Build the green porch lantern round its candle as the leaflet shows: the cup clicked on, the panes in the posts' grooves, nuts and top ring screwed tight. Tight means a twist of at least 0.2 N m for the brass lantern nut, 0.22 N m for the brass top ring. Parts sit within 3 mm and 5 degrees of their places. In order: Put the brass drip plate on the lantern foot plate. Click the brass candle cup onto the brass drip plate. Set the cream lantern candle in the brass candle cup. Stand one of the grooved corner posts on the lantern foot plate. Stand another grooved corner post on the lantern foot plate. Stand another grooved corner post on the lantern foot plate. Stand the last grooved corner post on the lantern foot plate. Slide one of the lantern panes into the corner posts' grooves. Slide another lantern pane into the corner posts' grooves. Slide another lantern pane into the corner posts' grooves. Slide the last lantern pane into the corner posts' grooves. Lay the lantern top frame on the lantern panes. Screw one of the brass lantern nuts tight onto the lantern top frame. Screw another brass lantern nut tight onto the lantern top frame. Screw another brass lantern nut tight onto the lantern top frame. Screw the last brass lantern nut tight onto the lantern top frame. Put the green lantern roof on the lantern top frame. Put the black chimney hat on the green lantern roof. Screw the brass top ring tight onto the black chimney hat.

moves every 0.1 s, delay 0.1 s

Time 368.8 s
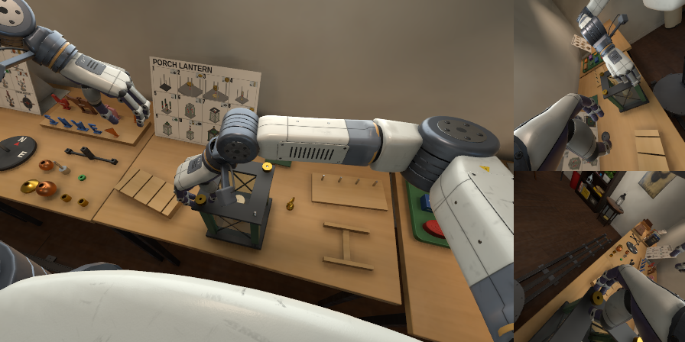C555 R466618312501600501400501492029t515525624i524569625m506569625r490540562l479539558e571568304 L426587346500600500400500499044t515483624i524423625m506424625r490460566l479461559e365550278 E514555

R499500500500451500500t500499500r500500502e469506503
R499500500500447500500t500504500i500495500m500495500r500500503e460499504
R499500500500444500500
R499499500499456500500m500495500
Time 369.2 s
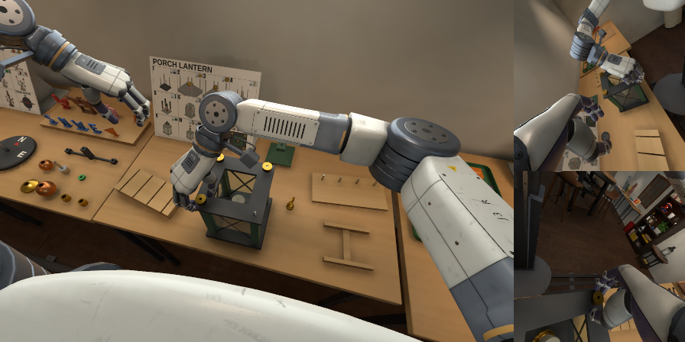C555 R466618312500600501437501422024t515527624i524566625m506566625r490540566l479539559e555570306 L426587346500600500400500499044t515483624i524423625m506424625r490460566l479461559e365550278 E514555

R500500500500496500500t500503501i499497500e497498500
R501500500500535499500t500502499m500498499e533499500
R503500500500553500500t501509498i499496499m500496498r500501498l500501498
R502500500500554501500t502514496i499493498m500494497r500500497l501500497
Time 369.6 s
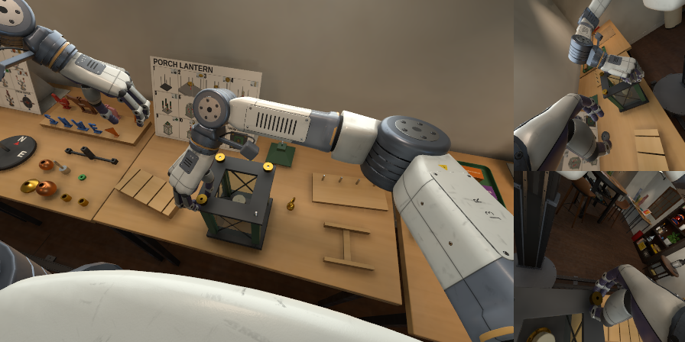C555 R466618312501600500425501433020t515528624i524564626m506563625r490540566l479539559e557570306 L426587346500600500400500499044t515483624i524423625m506424625r490460566l479461559e366550278 E514555

R500500500501550501500t502512497l501500497e535485499
R499500499500545500500t503511497i499491498m500492498r500500497l501501498
R500499499500543500500i499492498m500493498r500500497l500500498e516500497
R500500499500544501500t502510497i499493498m500495498l500500498e508528492
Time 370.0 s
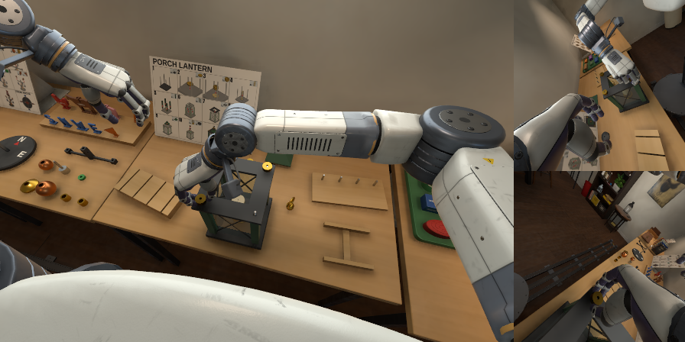C555 R466618312501600500400501496017t514530624i524563625m506562625r491540562l479540556e570564305 L426587346500600500400500499044t515483624i524423625m506424625r490460566l479461559e365550278 E514555

R500500499501546501500t502509498i499495499m499496499r500500497l500500498e499535492
R500500499501549500500t502507498i499496499m499497499l500501498
R499500499501552500500t502506499i499497499m500497499r500500497l500501498
R499500500501555500500t502504499m500498499r499501498l500501498
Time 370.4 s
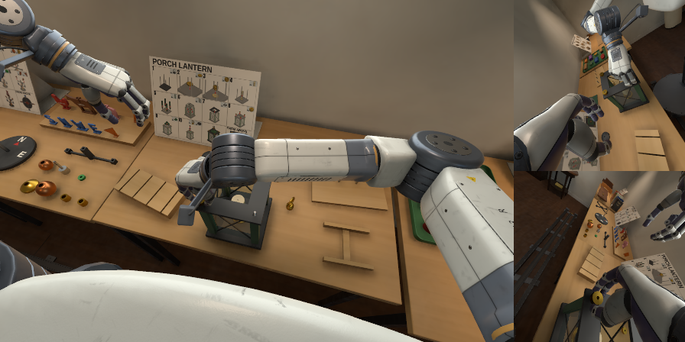C555 R466618312500600500425500566018t514530624i524564626m506562625r491540559l479540553e568576303 L426587346500600500400500499044t515483624i524423625m506424625r490460566l479461559e365550278 E514555

R499500500501556500500t502504499i500497499
R499500500500557500500t501502500i500499500m500499500r500500501l500500501
R499500500500554499500t500501500i500501500m500501500e447511494
R499500500501521499500t500498500i500504500m500503500e478495501
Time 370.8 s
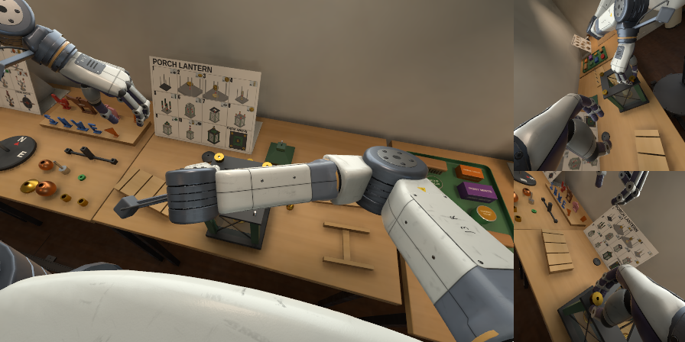C555 R466618312499600499494501600020t514528624i524563625m506562625r490540559l478541553e549584301 L426587346500600500400500499044t515483624i524423625m506424625r490460566l479461559e365550278 E514555

R499500500501478499500t501497499i500506500m500505500
R501500501500452499500t501497499m500504500
R502499501500444500500e549483504
R501499500500443500500t500499500i500502500m500503500r500500502l500500502
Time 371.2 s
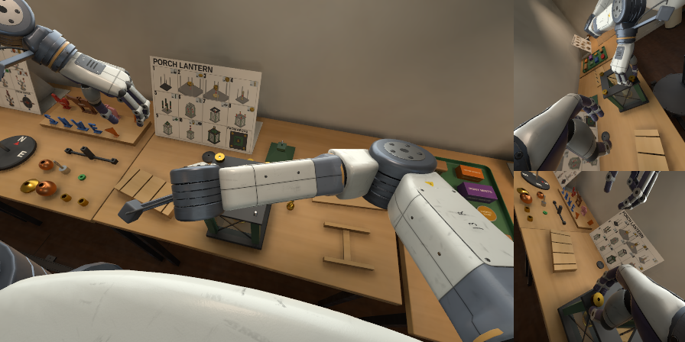C555 R466618312501600500447501585028t514525623i524569625m506568625r490540559l478541553e561577303 L426587346500600500400500499044t515483624i524423625m506424625r490460566l479461559e365550278 E514555

R500500499500445500500t500499501i500501500r500500503l500500503
R499500500500448501500r500500504
R500499501499452501500t501500501r500501503e515477503
R500499501499455501500r500501503l500500502e504468506
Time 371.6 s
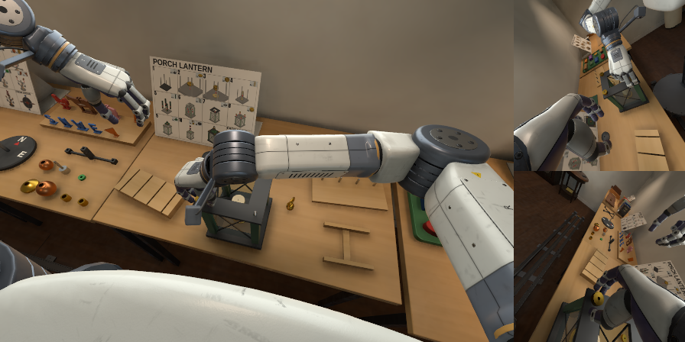C555 R466618311501600500404501527031t514524624i524570625m506570625r491540563l478541556e572569304 L426587346500600500400500499044t515483624i524423625m506424625r490460566l479461559e365550278 E514555

R500499501499458501500r500500502
R499499501499459501500r500500502
R499500500499457501500l501498502
R499500500500453500500
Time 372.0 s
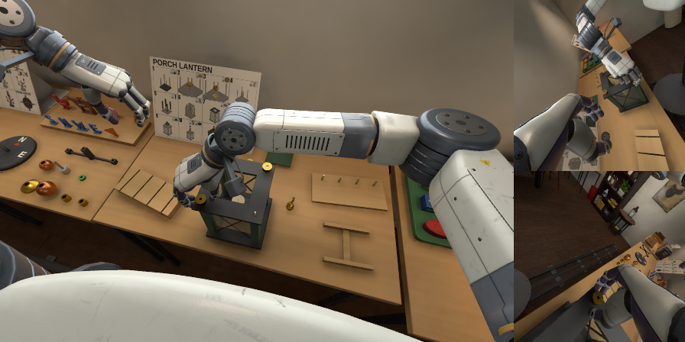C555 R466618312501600500405501468030t515524625i524570625m506570625r491540565l478540558e568567305 L426587346500600500400500499044t515483624i524423625m506424625r490460566l479461559e365550278 E514555

R500500500500454500500l500499501
R499499499499472501500
hold
R500500500500498500500
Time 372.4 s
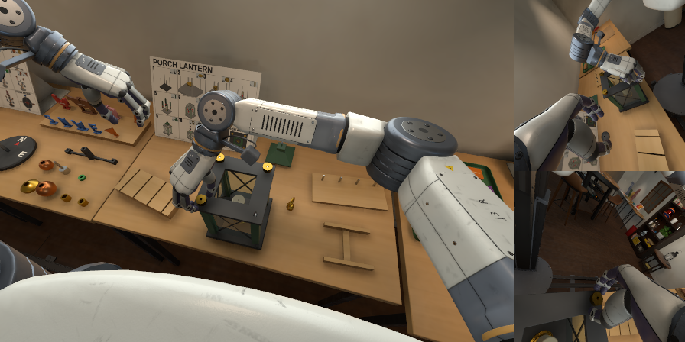C555 R466618311500600499427499432030t515524625i524570625m506570625r491540566l478539559e559570305 L426588346500600500400500499044t515483624i524423625m506424625r490460566l479461559e366550278 E514555

hold
hold
R500501501501478499500t500503500i500497500m500498500e480495501
R500501500501463499500t500506500i500495500m500496500
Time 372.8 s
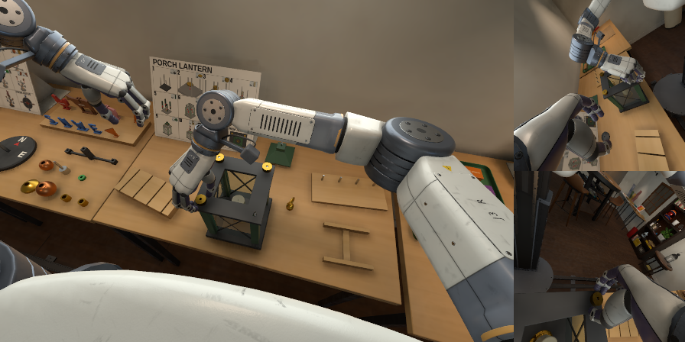C555 R466618312500600500435500424030t515525625i524570625m506569625r491540566l478539559e555569306 L426587346500600500400500499044t515483624i524423625m506424625r490460566l479461559e365550278 E514555

R498500500500490500500i500495500
R499500500500529500500i500496500m500496500e528501500
R503500500500551500500t500503499i500499500m500499500l501500500
R503499499500554501500t501508498i499497499m500498499r499500498l501500499e545489499
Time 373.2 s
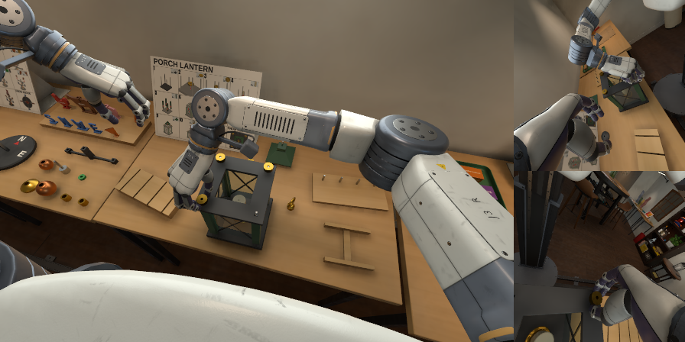C555 R466618312501600501428501431021t514528625i524565626m506565625r491540566l478539559e556569306 L426587346500600500400500499044t515483624i524423625m506424625r490460566l479461559e366550278 E514555

R501499499500551501500t502513496i499494498m500496498r499500497l501500497
R499499500500545501500
R498499500500543501500t501511497i499492498m500493498r500500497l501500497e517494498
R498499500500542501500t501512497r500500497e509519495
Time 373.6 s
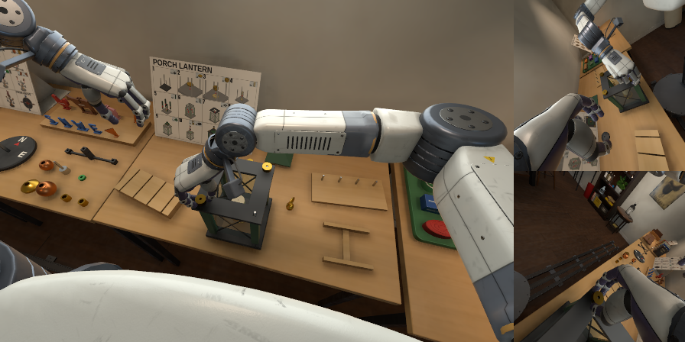C555 R467618312501600500400501500018t515531624i524564625m506564624r490540562l479539556e572563305 L426587346500600500400500499044t515483624i524423625m506424625r490460566l479461559e365550278 E514555

R499499500500544501500l500501498e501534493
R499499501501547500500i499495499m500496499r500501497l500500498
R499500501501550500500t502510497m500497499l500500498
R499500501501553500500t501507498i499496499m500498499r500501497l500501498
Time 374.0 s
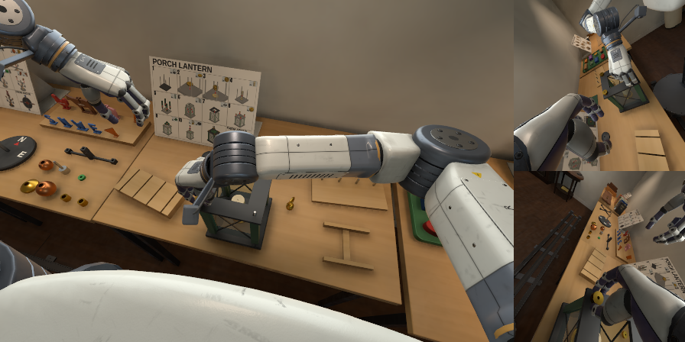C555 R466618311501600500416501554017t515531624i524564625m506564625r490541559l479540554e571572303 L426587346500600500400500499044t515483624i524423625m506424625r490460566l479461559e365550278 E514555

R499500501500556500500t501505498i499497499m500499499
R499500502500557500500t500503500i499499500r500500499l501500500
R499500502500558499500t500501500i500501500m500500501r500500501l500499501
R500499501501534499500t500499500i500503500m500503501
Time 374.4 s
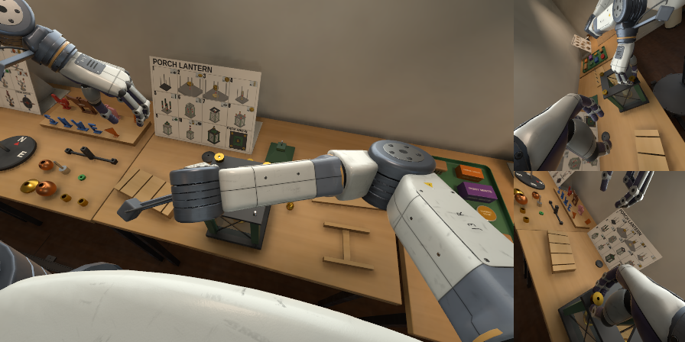C555 R466618312499600499489500599020t513528625i524564626m506564624r490541558l479540553e551582302 L426587346500600500400500499044t515483624i524423625m506424625r490460566l479461559e365550279 E514555

R499500500501490499500t502498500i501505500m500505501r500500501e507493503
R501501501500457498500t503496500i500506500m500505500r500500502l500500502
R503501500499445499500t502496500i500504500r500499504l501500504
R502501499499444500500r500499504e546483502
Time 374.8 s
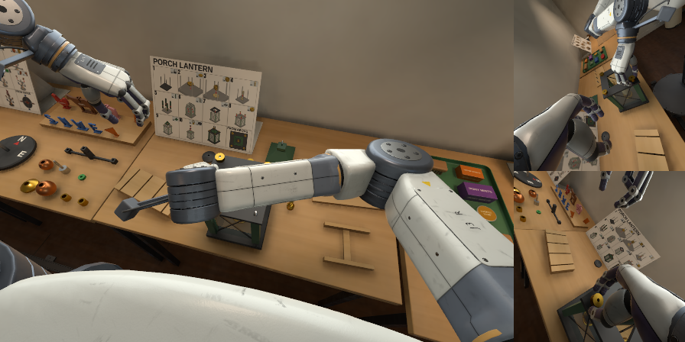C555 R466618312501600500462500592029t515525625i524569625m506569625r490541560l478540554e556579303 L426587346500600500400500499044t515483624i524423625m506424625r490460566l479461559e365550278 E514555

R500500499500444500500t500499500r500499504l501500504
R499499499500446500500l500500502e527473503
R499500500499450501500r500500502l500500502
R500499501499455501500r500500502
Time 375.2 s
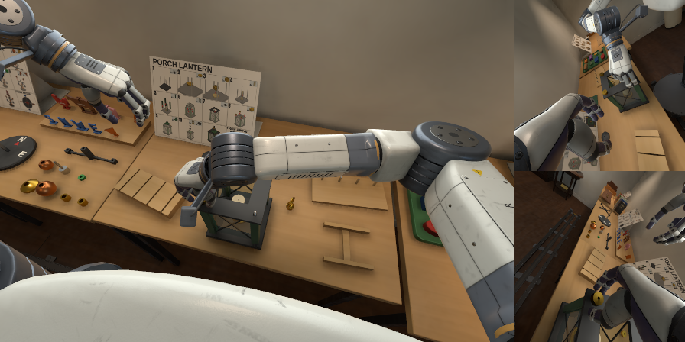C555 R466618311502600501408501539031t515523625i524570625m506569625r490540564l479539558e570571304 L426587346500600500400500499044t515483624i524423625m506424625r490460566l479461559e365550278 E514555

R501499501499457501500
R500499501499456501500
R499500500499455501500
R499500500499451500500e471507502
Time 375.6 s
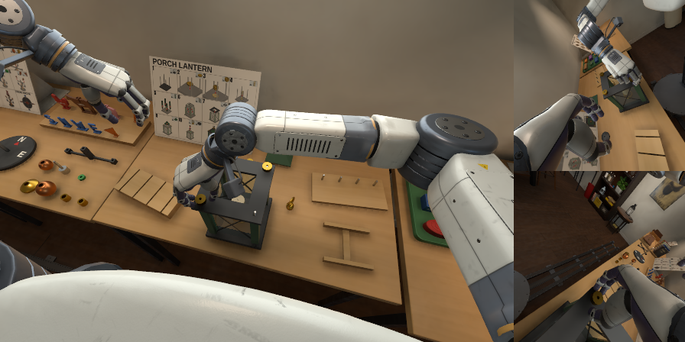C555 R466618312501600500405501470031t515523625i524570625m506569625r490540566l479539559e568569305 L426587346500600500400500499044t515483624i524423625m506424625r490460566l479461559e365550278 E514555

R499500500500448500500t500506500i500495500m500495500
R499500500500445500500e451497503
R499500500500454500500t500506500i500494500m500495500
R500499500500493500500t500504499i499498499m500499499
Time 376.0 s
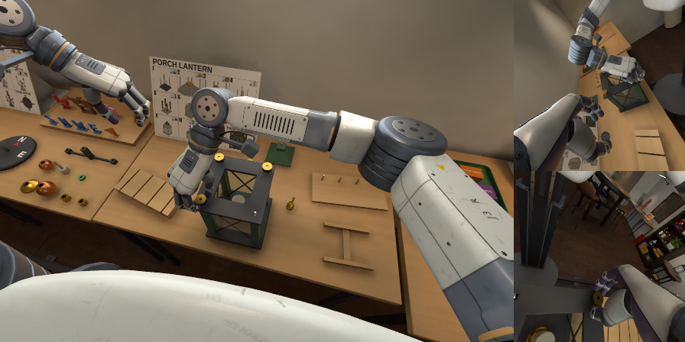C555 R466618311500600500443500418022t515528625i524566626m506565625r490540566l479539559e555570306 L426587346500600500400500499044t515483624i524423625m506424625r490460566l479461559e365550278 E514555

R501500500500532499500t501509498i499496499m500497499r500501498l500500499e530499500
R503501500500551500500t501512496i499495498m500496498r500500497l500500497
R502500500500554500500t503513496i499494498m500495498l501500497
R500500499500550501500i499493498r500500497
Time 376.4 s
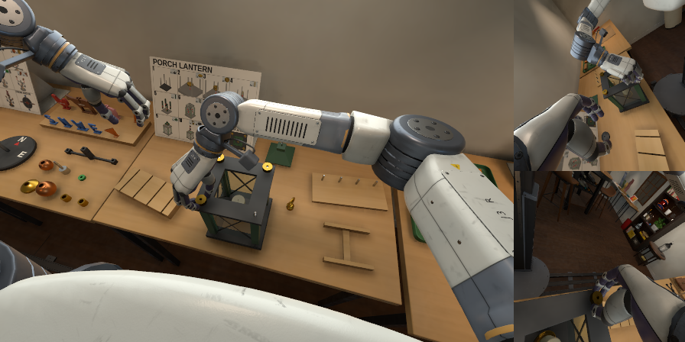C555 R466618312501600500415501448017t513532624i524565625m506563624r490540564l479539558e560569305 L426587346500600500400500499044t515483624i524423625m506424625r490460566l479461559e365550278 E514555

R499500498500545501500t504510497m500495498r500500497l501501498
R500499498500543500500t504511497l500500498e515492499
R500499498500542500500r500500497l500500498e508518495
R499500499501544501500l500500498e500532493
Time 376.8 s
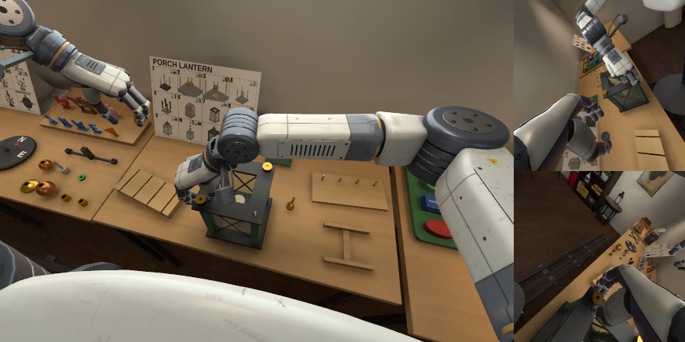C555 R467618312501600499401501517017t513531624i524564625m506563624r490540560l479540555e572567304 L426587346500600500400500499044t515483624i524423625m506424625r490460566l479461559e365550278 E514555

R499500499501547501500
R499499499501551500500t504511497r500501498l500501498
R498500499501555500500
R498500500501556500500t504510497i499494498
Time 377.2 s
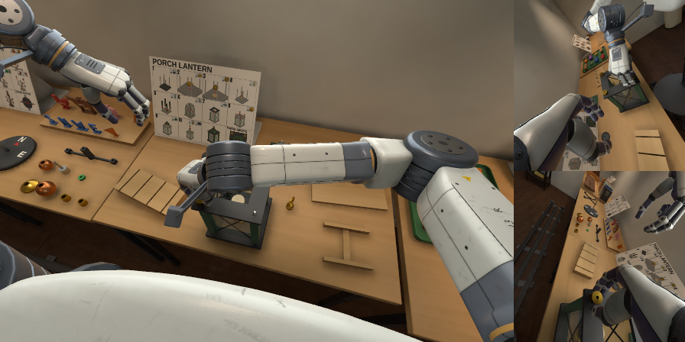C555 R466618312500600499436501577017t514531624i524564625m507562624r491541558l479541552e565577303 L426587346500600500400500499044t515483624i524423625m506424625r490460566l479461559e365550278 E514555

R498499500501557500500t502505499i500498500m500499500
R498499500501557500500t500501500i500501500m500501500r500499501l500499501
R498499500501530499500t500498500i500503500m500503500
R498500500501486499500t501497500i500505500m500505500e510492503
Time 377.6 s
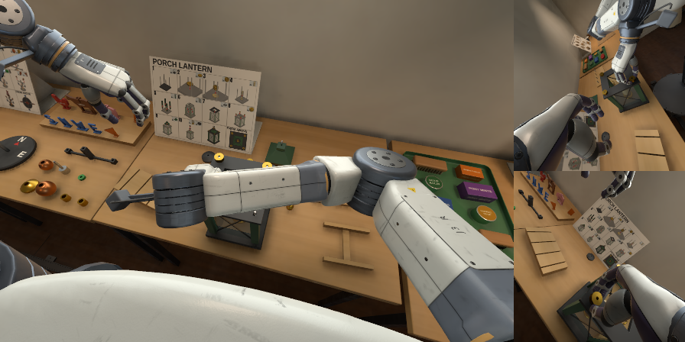C555 R466618311499600499497501600019t513529624i524564625m507563624r491540558l478540553e550583302 L426587346500600500400500499044t515483624i524423625m506424625r490460566l479461559e365550279 E514555

R500500501501455500500
R502500501500445500500i500502500
R502500500500443500500e545483502
R500499500500443501500t500498500m500501500r500500502l500500502
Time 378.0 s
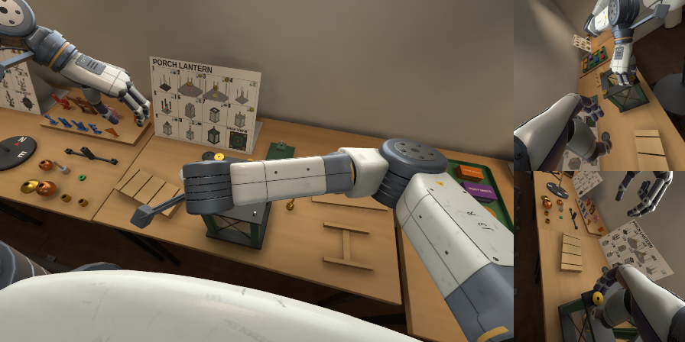C555 R466618311501600500433501574026t514527624i524568625m507567624r491540559l478540553e565577303 L426587346500600500400500499044t515483624i524423625m506424625r490460566l479461559e365550278 E514555

R499499500499447501500i500501500m500502501e527474503
R499499501499452501500t501498500r499501504
R500499502500455501500r499501504l500500502
R500499501500456501500t501499500r500500502
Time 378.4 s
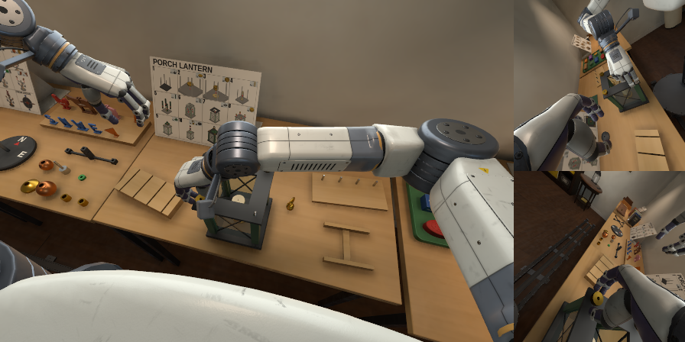C555 R466618311502600500401501513029t515525624i524569625m507569625r490540562l478540555e572568304 L426587346500600500400500499044t515483624i524423625m506424625r490460566l479461559e365550278 E514555

R499499500499457501500m500501500r500500502
R499500500499455501500r500500502l500500502
R499500500499450500500r500500502e468505503
R499500500500455501500r500500502
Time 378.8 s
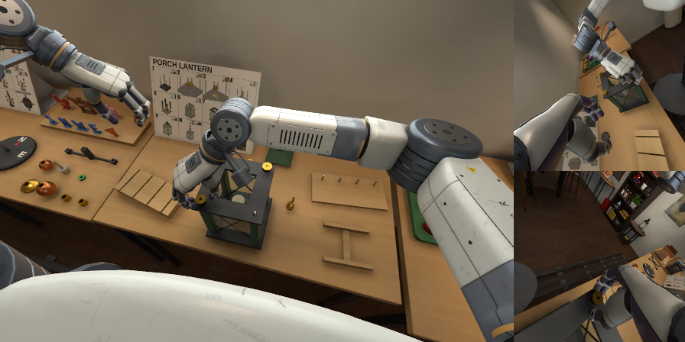C555 R466618312501600500413501450030t515524624i524569625m507570625r490540565l478540558e563570305 L426587346500600500400500499044t515483624i524423625m506424625r490460566l479461559e365550278 E514555

R499499500500474501500l501500501
R500500500500491500500l501500501
hold
Rl500499501
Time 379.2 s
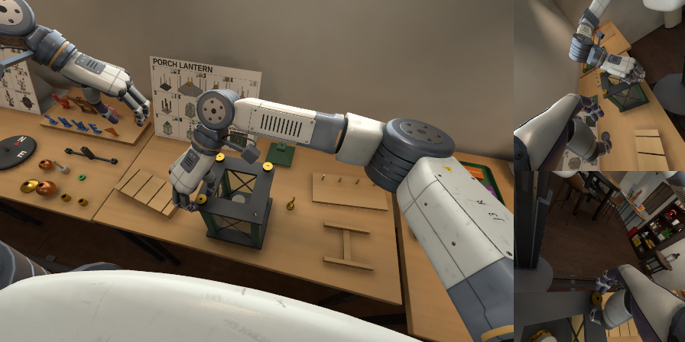C555 R466618311500600500428500431030t515524624i524569625m507570625r490540566l479540559e558571305 L426587346500600500400500499044t515483624i524423625m506424625r490460566l479461559e365550278 E514555

hold
hold
R500501500500478500500t500504500i500497500m500495500e480495501
R500500500500463500500
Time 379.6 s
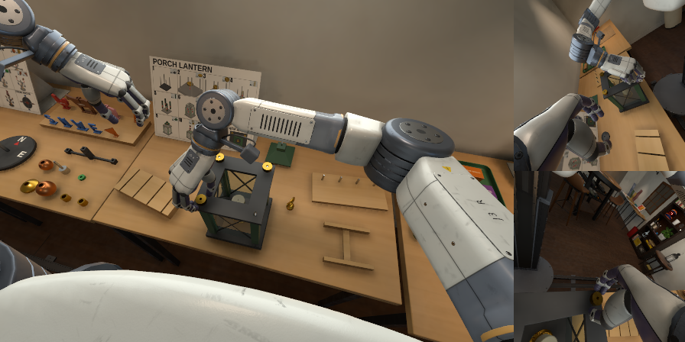C555 R466618312500600500435500424029t515525624i524569625m507569625r490540566l478539560e555570306 L426587346500600500400500499044t515483624i524423625m506424625r490460566l479461559e365550278 E514555

R499499500500489500500i500497500
R499500500500529499500t500503500i500497500m500497500
R502500500500551500500t500499500i500501500m499500500e546498500
R503499499500554501500t500504499i500499500m500498499r500500499l501500499
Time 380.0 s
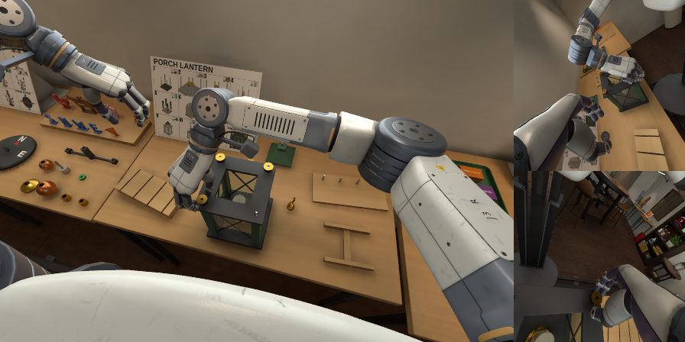C555 R466618312501600500428501431022t515528624i524565625m507564625r490540566l478539560e556570305 L426588346500600500400500499044t515483624i524423625m506424625r490460566l479461559e366550278 E514555

R501499499500550501500t501510497i499497499m500496498r500500497l501501498
R499500499500546501500t502516495i499493498m500492497l501500497
R499500500500543500500r500500497l501500497e517494498
R499500499500543501500r500500497l501500497e508520494
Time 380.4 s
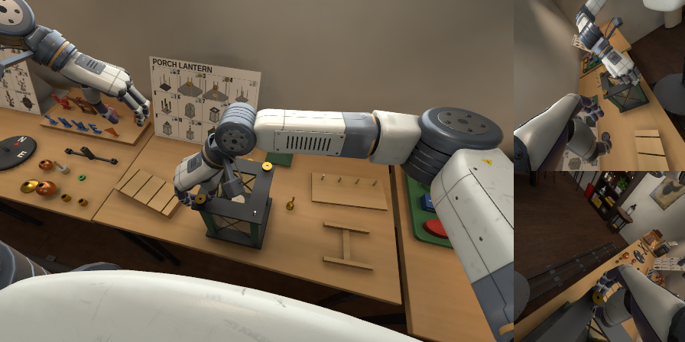C555 R466618312501600500400501493017t515531623i524565624m506563624r490540564l479539557e570565305 L426587346500600500400500499044t515483624i524423625m506424625r490460566l479461559e365550278 E514555

R499500499501545501500t502513496i499494499r500500497e500535492
R499500500501548500500r500500497l500500498
R498500500500552500500r500500497l500500498
R498500500500554500500
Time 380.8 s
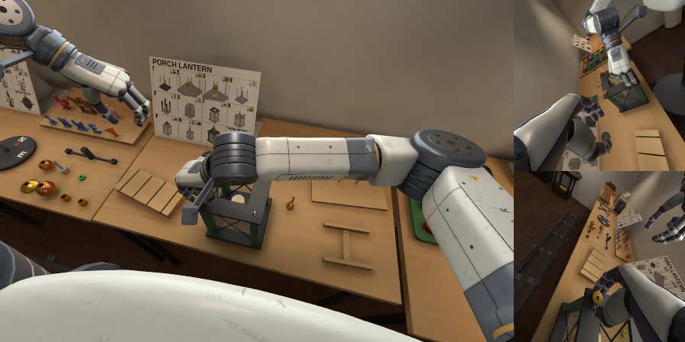C555 R466618311500600500417501555017t515531623i524565625m506563624r490540560l479539554e571574303 L426587346500600500400500499044t515483624i524423625m506424625r490460566l479461559e365550278 E514555

R498500501501556500500l500500498
R499500501501557499500t501507498i500497499m500497499l500500499
R499500501501557499500t501500500i500501500m500501500r500500501l500500501e446513494
R499500501501529499500t500498500i500503500m500503500e470499499
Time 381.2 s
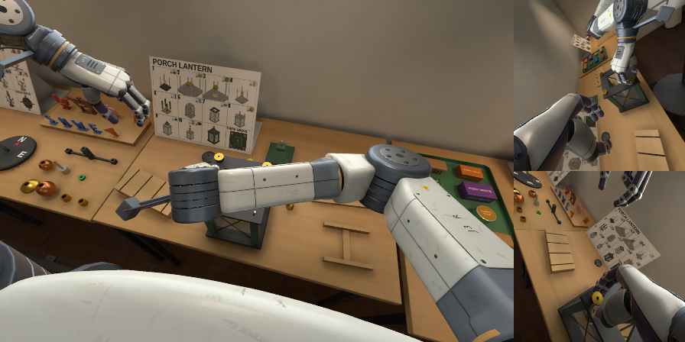C555 R466618311499600499481500598018t514530623i524564625m506562624r490540558l479539552e556582302 L426587346500600500400500499044t515483624i524423625m506424625r490460566l479461559e365550279 E514555

R499500501501486499500t501498500i500505500m500504500
R501500501500455499500i500503500
R502500500499445499500e548482505
R502500500500444499500
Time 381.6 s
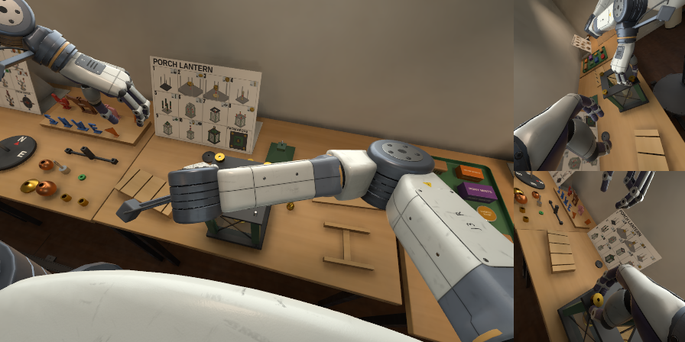C555 R466618311500600500451500587025t514527623i524568625m506566624r490540560l479539554e560578303 L426587346500600500400500499044t515483624i524423625m506424625r490460566l479461559e365550278 E514555

R500500500500444500500
R499500500499447500500m500501500
R500499501499452501500t500498501i500501501m500502501r500500502l500500502
R500499501500455501500m500503501l501499503
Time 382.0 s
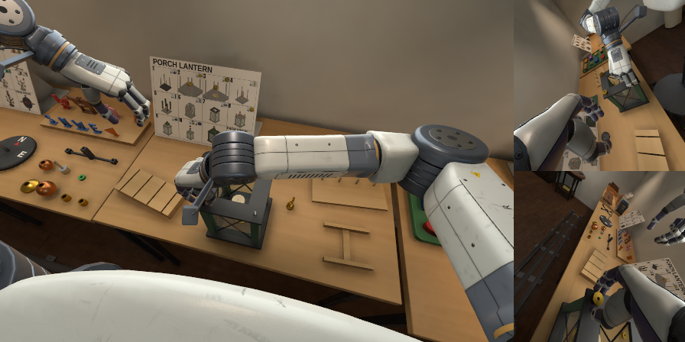C555 R466618311502600500407501538025t515527623i524568625m506567624r490540560l479539554e571572304 L426587346500600500400500499044t515483624i524423625m506424625r490460566l479461559e365550278 E514555

R500500501500456501500t500497501
R499499500499456501500i500501500r500500502l500500502
R499500500499455501500t501499500r500500502l500500502
R500500500499451500500r500500502e470504503
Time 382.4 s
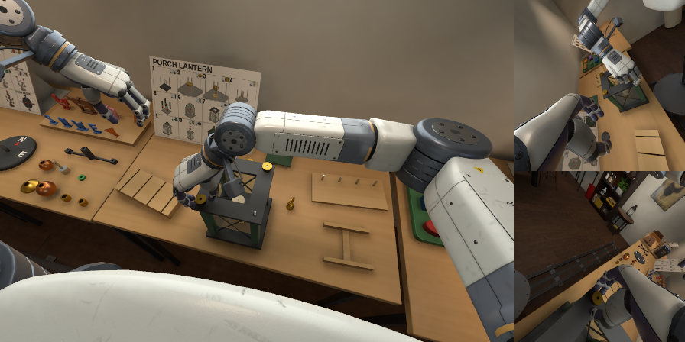C555 R466618312501600500403501476030t514524624i524569626m506569625r491540563l479539557e570570304 L426587346500600500400500499044t515483624i524423625m506424625r490460566l479461559e365550278 E514555

R500500500500447500500t501506500i500495500m500495500r500501503l500500502
R499500500500444500500t500505500e451495503
R499500500500456500500t500505500i500494500m500495500
R500500500500497499500t500503499i500498499m500498499
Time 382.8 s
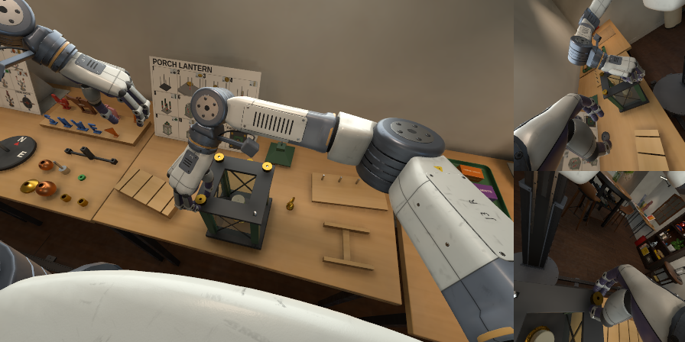C555 R466618311500600500449500414021t515528624i524565626m506565625r491541566l479539559e551570305 L426587346500600500400500499044t515483624i524423625m506424625r490460566l479461559e365550278 E514555

R501500500500535499500t500509498i499496499m500497499r499500498l500501499
R502500500500552500500t501515496i499494498m500494498r499500497l501500497e546497499
R502500500500553501500t503516495i499493498m500494498l501501497
R500499499500549501500t504513496i499492498r500500497
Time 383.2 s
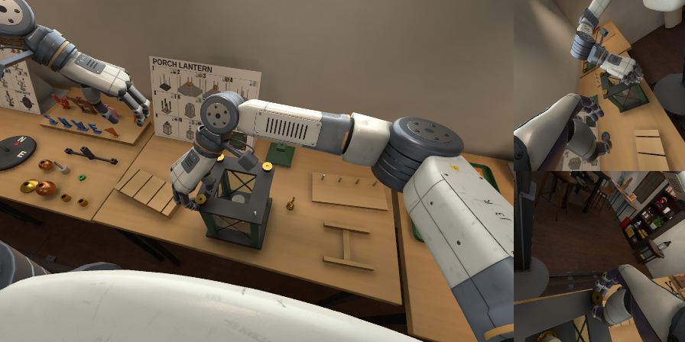C555 R466618312501600500414501450017t513532624i524564625m506563625r490541564l479539557e560570305 L426587346500600500400500499044t515483624i524423625m506424625r490460566l479461559e365551278 E514555

R499499498500545500500t504511497i499491498r500500497l501501498
R499500498500543500500t504509498i499492498l500500498e516501497
R500500498501544501500i499494499m499496499r500500497l500500498e507528492
R500500499501546501500t504508498i499496499m499498499l500500498e499537491
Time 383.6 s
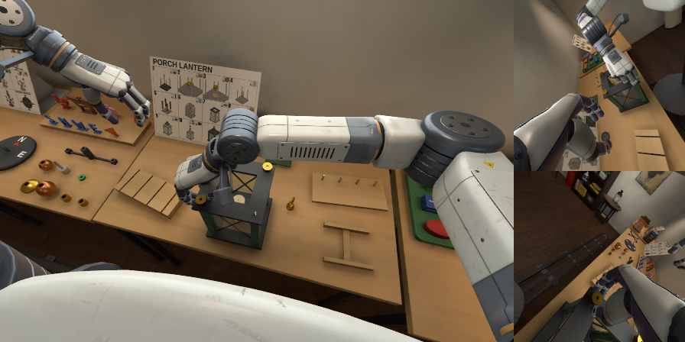C555 R466618312501600500401501511017t513531624i524563625m506562624r490540561l479540555e572566304 L426587346500600500400500499044t515483624i524423625m506424625r490460566l479461559e365550278 E514555

R499500499501550500500t505507499i499497499r500501497l500501498
R499500499501554500500t504505499m500499500
R498500499501556500500t504504499i499497499
R498500500501557500500t502503499i500498499m501500500r500501500
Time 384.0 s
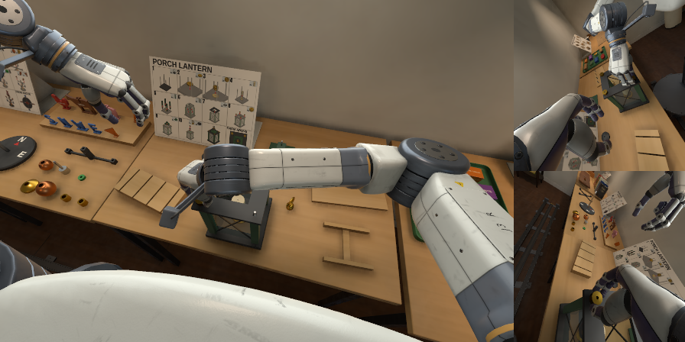C555 R467618312500600500432500574018t515530624i524564625m506562625r490541558l478541552e568578302 L426587346500600500400500499044t515483624i524423625m506424625r490460566l479461559e365550278 E514555

R498500500501558500500t501502500i500499500m500500499r500500501
R498499500501553500500t500501500i500501500m500501500e450502498
R498499500501517499500t500498500i500504500m499503500r500499500e483486505
R499500501501475499500t501496500i500506500m500505500
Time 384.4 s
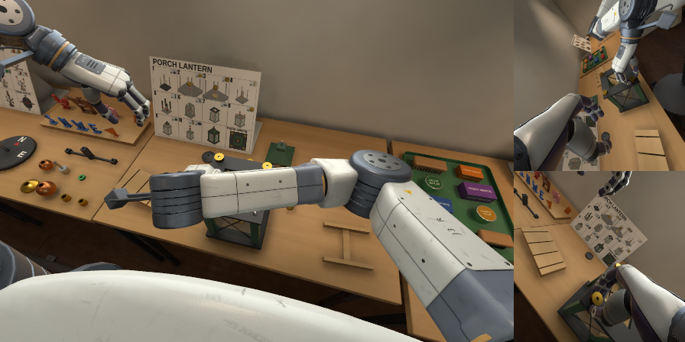C555 R466618311500600500496500600022t513528625i524565625m506564625r490541558l478541552e549582302 L426587346500600500400500499044t515483624i524423625m506424625r490460566l479461559e366550279 E514555

R501500501500450499500t502495499m500506500r500500502l500499502e545490504
R502499500500444500500t502496500r500498503
R501499500500443501500t501498500r500499506l500499505
R500500500500443501500
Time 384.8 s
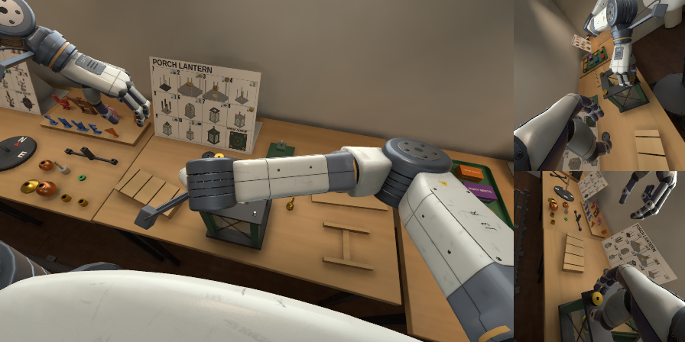C555 R466618311501600500429501571032t515523624i524570625m506570625r490539561l478540555e565577303 L426587346500600500400500499044t515483624i524423625m506424625r490460566l479461559e365550278 E514555

R499499501500447501500t500501500m500500501l501500504
R499499501500451501500r500500502e512469506
R500499501499454501500r500500502e501466508
R500499502499457501500r500501501
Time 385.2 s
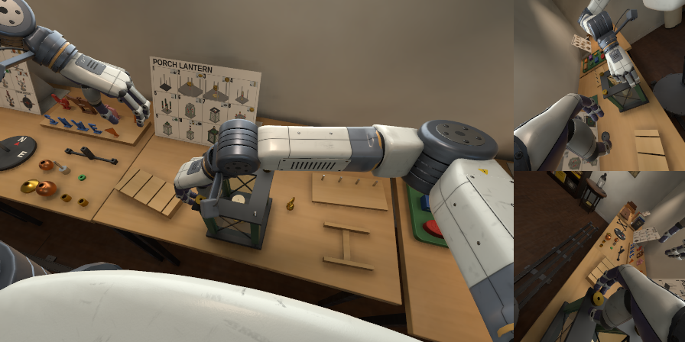C555 R466618311501600500400501508031t515524624i524570625m506570626r490539565l479540559e572566305 L426587346500600500400500499044t515483624i524423625m506424625r490460566l479461559e365550278 E514555

R499499501499457501500
R499500500500454501500l500499501
R499500500500450500500
R499500500500460500500
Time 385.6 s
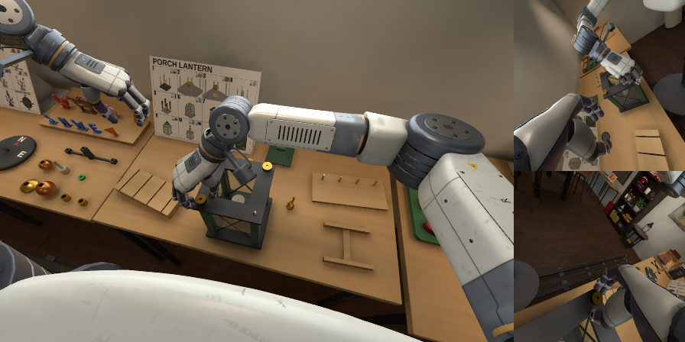C555 R466618312500600501411501454031t515524624i524570625m506570626r490540566l479539559e566568305 L426587346500600500400500499044t515483624i524423625m506424625r490460566l479461559e365550278 E514555

R499499499499479500500
hold
R501500500
hold
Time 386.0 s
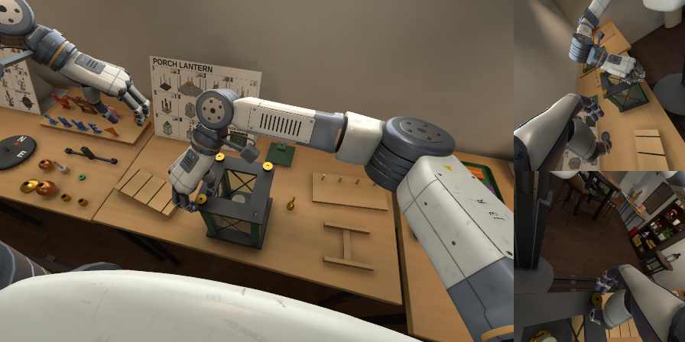C555 R466617311500600500428500431031t515524624i524570625m506570626r490540566l479539560e558570305 L426587346500600500400500499044t515483624i524423625m506424625r490460566l479461559e365550278 E514555

R500501501501495500500t500505500i500495500m501494500
R500501500501476500500e478495501
R499500500500466500500i500495500
R499499500500495500500t499500500i500499500m500499499
